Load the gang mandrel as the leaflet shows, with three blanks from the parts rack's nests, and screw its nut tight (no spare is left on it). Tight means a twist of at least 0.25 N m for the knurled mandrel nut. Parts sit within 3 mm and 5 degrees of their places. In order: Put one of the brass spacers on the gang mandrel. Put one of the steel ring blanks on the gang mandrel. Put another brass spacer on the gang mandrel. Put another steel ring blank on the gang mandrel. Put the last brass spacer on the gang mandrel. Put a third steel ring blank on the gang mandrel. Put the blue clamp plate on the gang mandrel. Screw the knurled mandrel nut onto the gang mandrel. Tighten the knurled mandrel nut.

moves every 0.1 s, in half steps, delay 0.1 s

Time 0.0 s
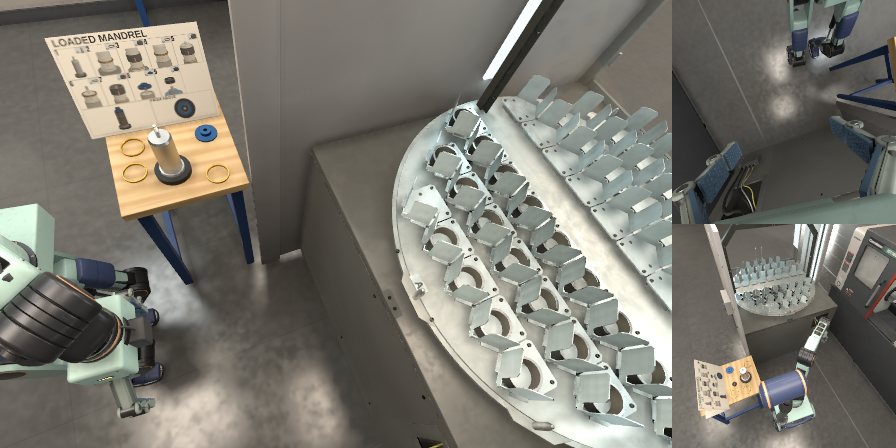C561 R445670272500600499470501595138e369589314

hold
R500494500
R500482500e500482500
R500466500e500464500
R500452500e500456500
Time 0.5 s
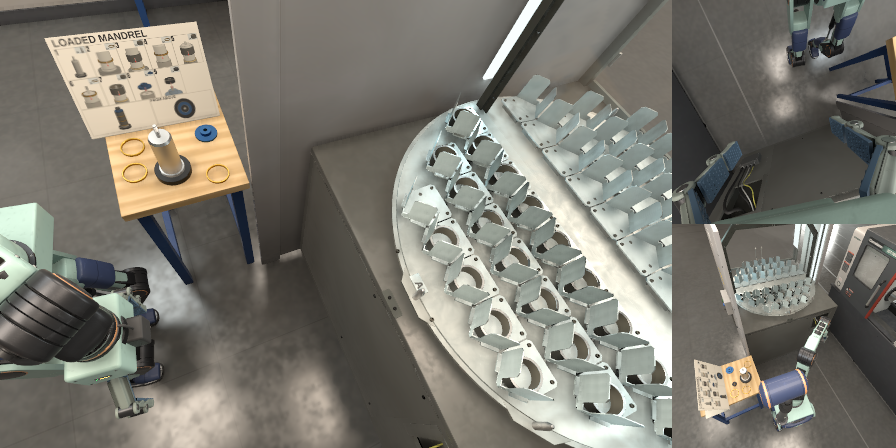C561 R445667272500600499470501595138e369588314

R500450500e498458499
R500452500e500458500
R500460500e500458500
R500464500e500458500
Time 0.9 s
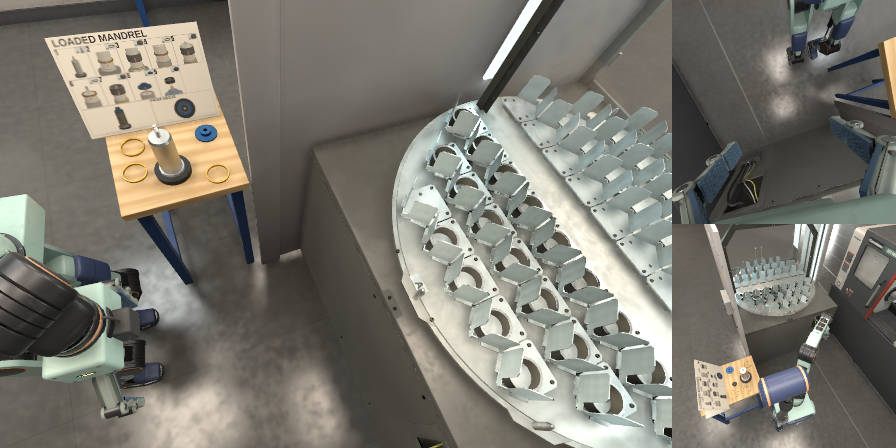C561 R445656272500600499470501595138e368578314

R500472500e502458501
R500486500
hold
hold
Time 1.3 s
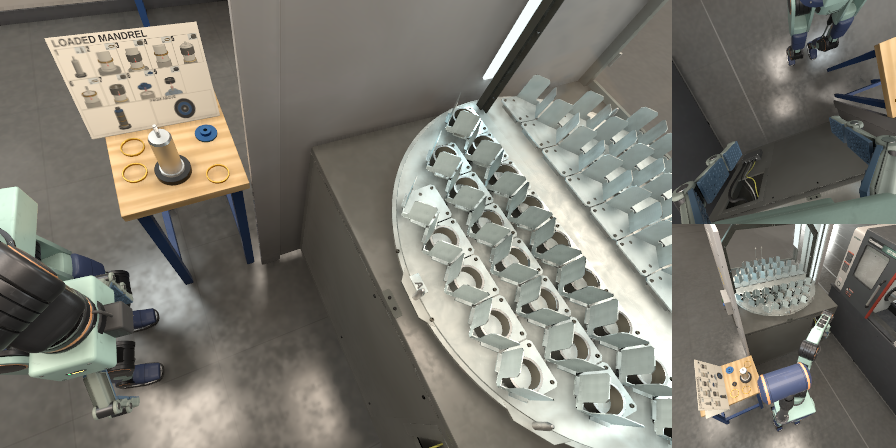C561 R445652272500600499470501595138e369570314

hold
hold
hold
B500500503
B500499508
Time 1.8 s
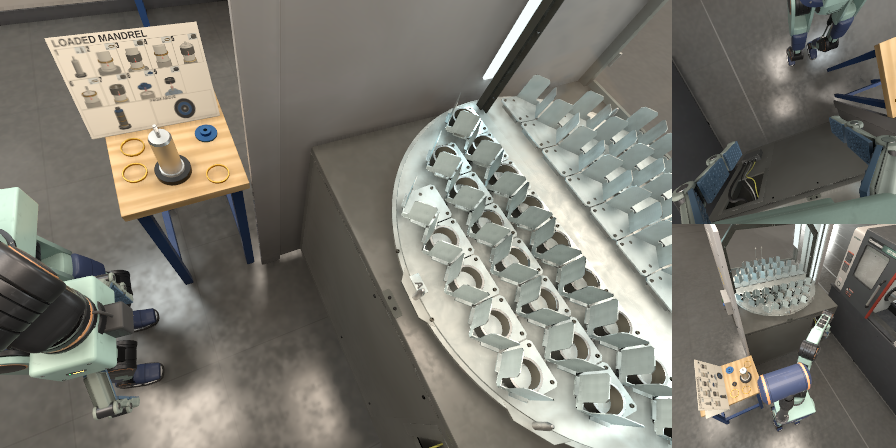C561 R445652272500600499470501595138e369571314

B500497513
B500496518
B500496524
B500495530
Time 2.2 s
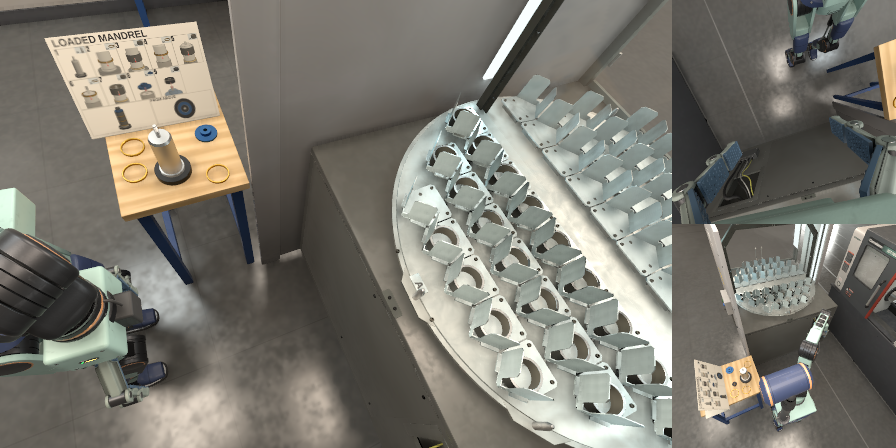C561 R447652276500600499465501594138e369571314

B500494534
B500493539
B499492544
B499491549
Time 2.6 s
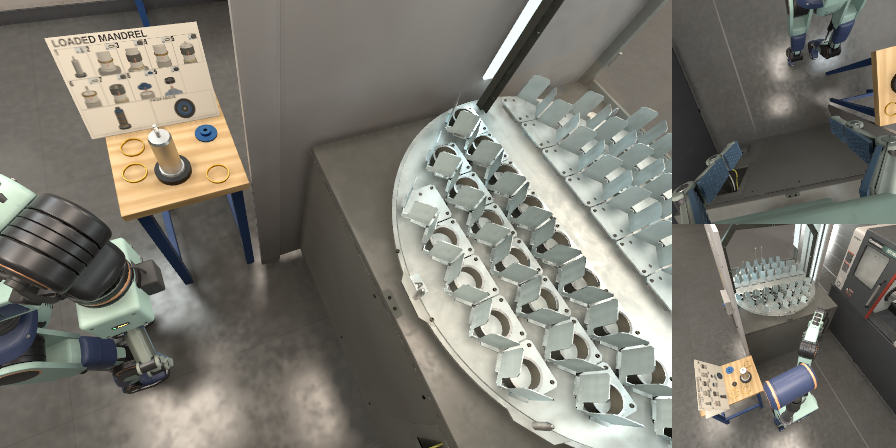C561 R452652285500600499455501589138e370571315

B500490554
B500489558
B500489561
B500489565
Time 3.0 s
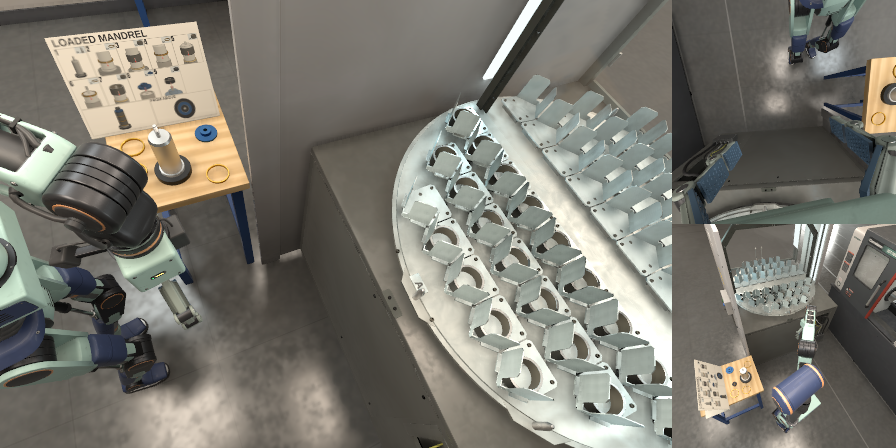C561 R457652301500600499441501581138e371571316

B500488569
B500487572
B500486575
B501486578
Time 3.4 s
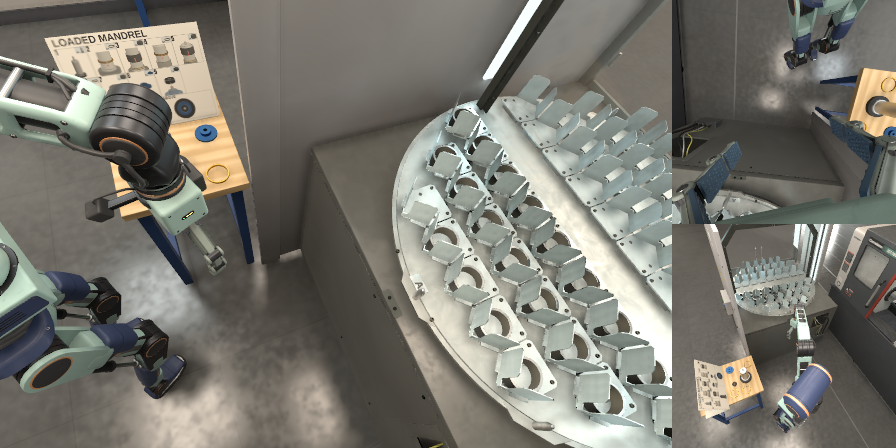C561 R459652321501600499425501567138e372571318

B501486580
B500485581
B500485583
B500485584
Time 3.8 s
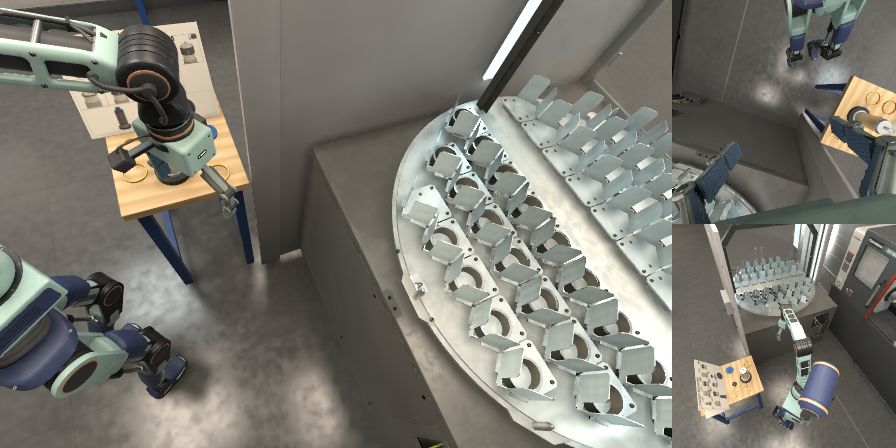C561 R457652344501600499412501547138e373571321

B500485585
B500485585
B501484587
B501484587
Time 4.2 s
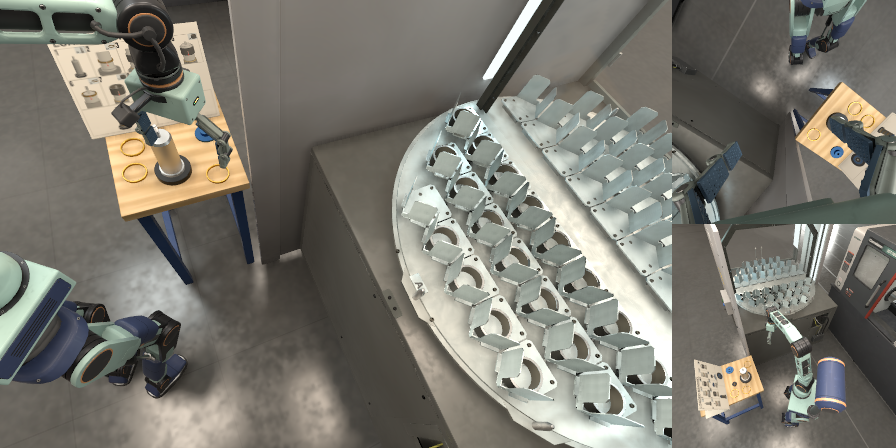C561 R448652367501600500403501522138e373571323

B500485586
B500485585
B500485583
B500485582
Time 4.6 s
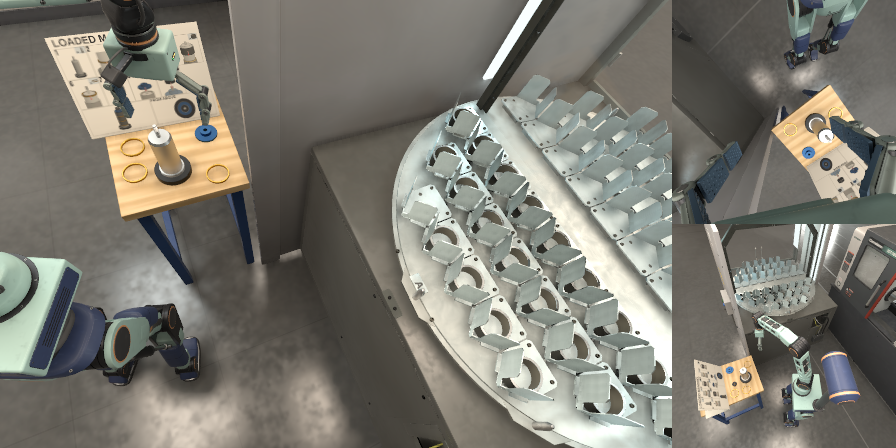C561 R434652388501600500400501496138e373571326

B500486580
B501486579
B501486576
B500486574
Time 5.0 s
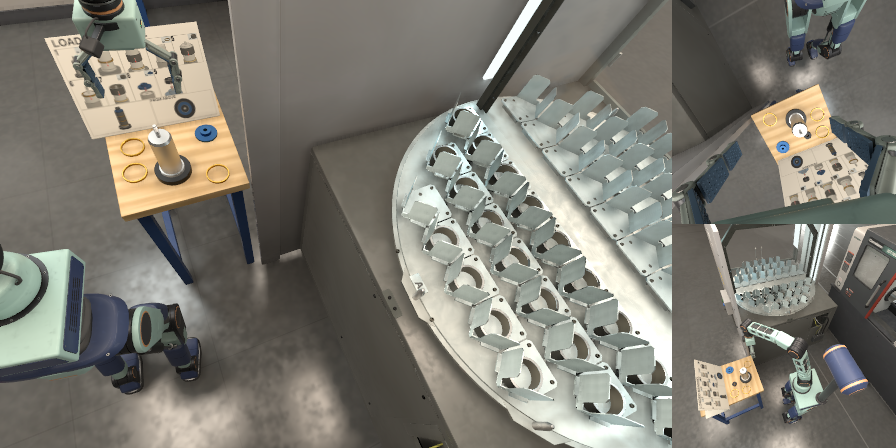C561 R416652403501600500404501473138e372571328

B500487570
B500488567
B500489563
B500490559
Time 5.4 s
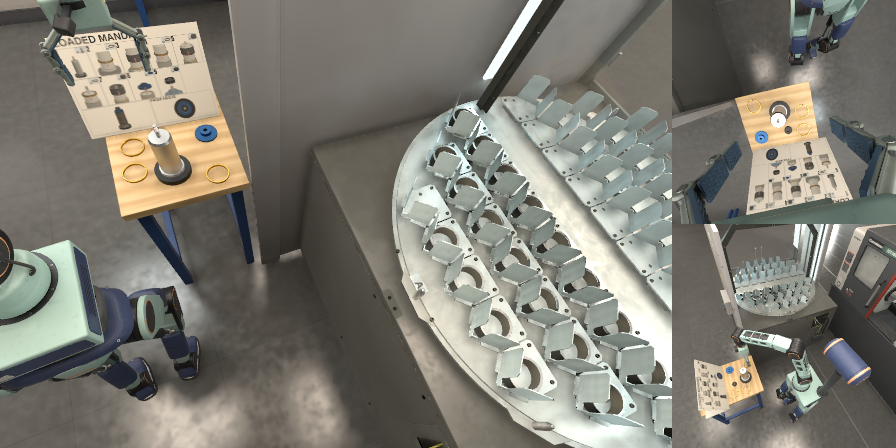C561 R398652413501600500412501453138e370571330

B500490555
B500491551
B500492546
B500493541
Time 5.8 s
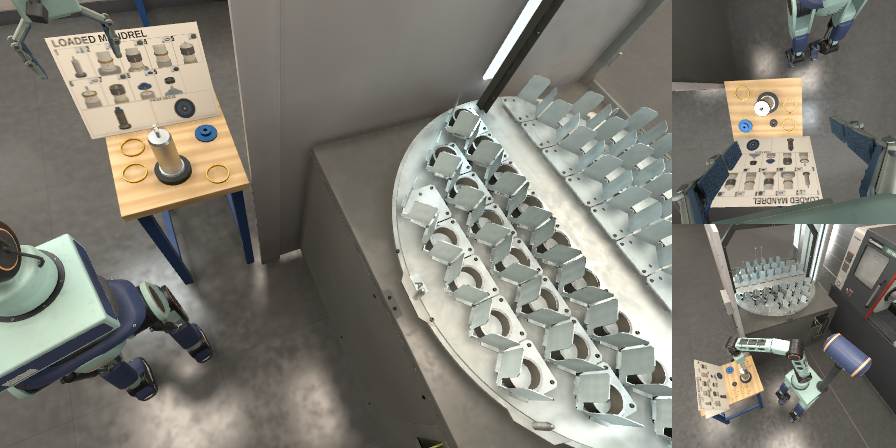C561 R383652417501600500420501439138e369571332

B500493537
B499494531
B499496526
B500497520
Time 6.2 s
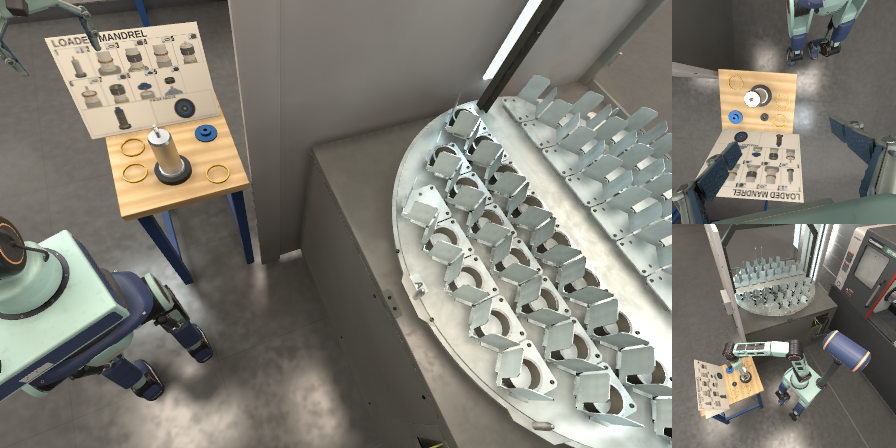C561 R373652419501600500427501431138e368571332

B500497515
B500498510
hold
hold
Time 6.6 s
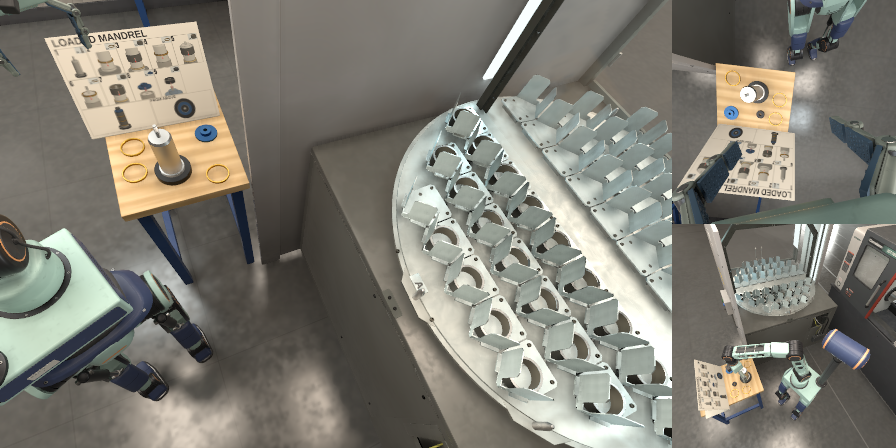C561 R369652419501600501430501428138e367571332

hold
hold
E496500
E479500
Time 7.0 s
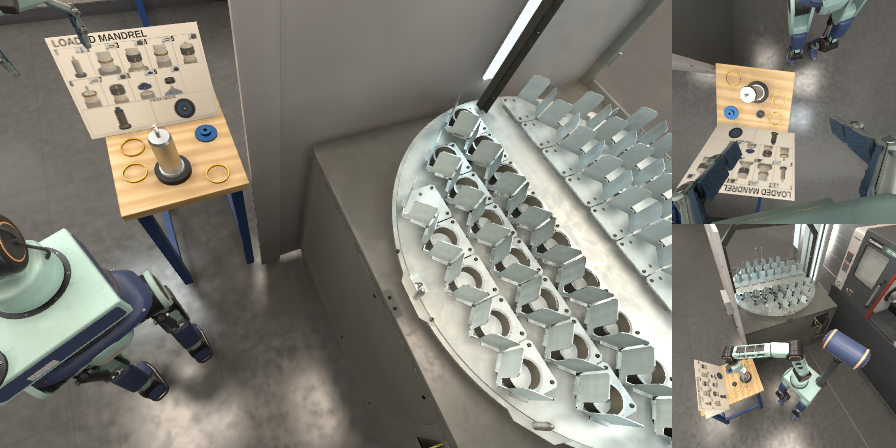C561 R369652419501600501430501428138e367571332

E452499
E420499
E390498
E366498
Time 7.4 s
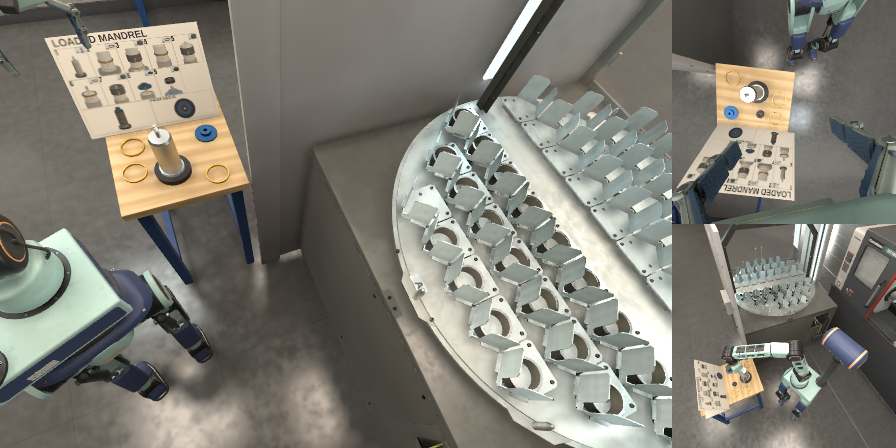C561 R369652419501600501430501428138e367571332

E350498
E344498
E348498
E360498
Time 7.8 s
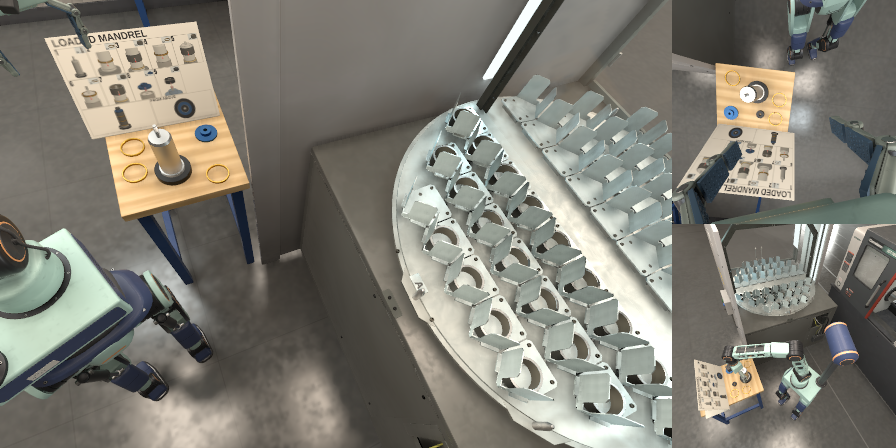C561 R369652419501600501430501428138e367571332

E382499
E412499
E447499
hold
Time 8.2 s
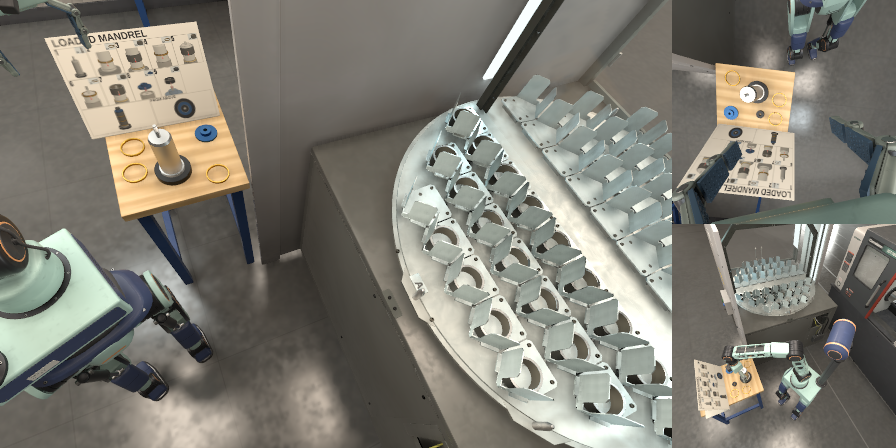C561 R369652419501600501430501428138e367571332

hold
hold
hold
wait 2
R498516504504506502460
